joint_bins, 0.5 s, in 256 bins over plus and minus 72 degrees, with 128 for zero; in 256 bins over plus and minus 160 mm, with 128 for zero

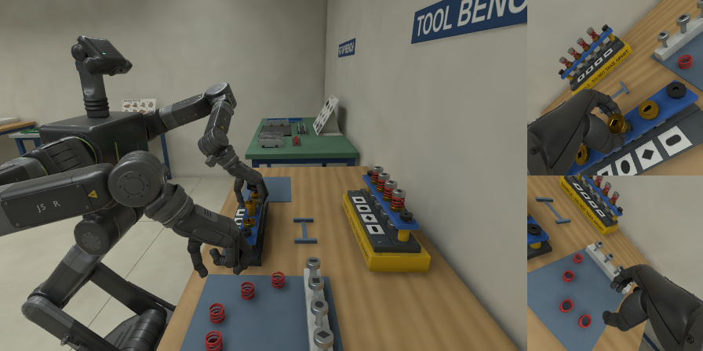R joints 115 84 -104 103 93 -61 2, 463 -425 1020, 0 0 -100, 95 30 0, 44, tips 15 17 124, 24 76 125, 7 76 125, -10 41 67, -21 40 59. L joints 112 11 -111 105 65 -72 100, 469 -39 962, 0 0 -100, -100 3 0, 32, tips 15 -23 124, 24 -70 125, 6 -70 125, -10 -42 56, -22 -42 51. Torso joints 280. Base. Camera 591 -853 1359, -9 93 -35, 100 8 -4

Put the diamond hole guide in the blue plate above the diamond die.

128 128 128 128 128 128 128 117 128 128 128 128 128 128 128 128 128 128 128 128 128 128 128 128 129 128 129 127 128 128 45 128 128 128 128 128 128 128 128 128 128 128 128 128 128 128 128 128 128 128
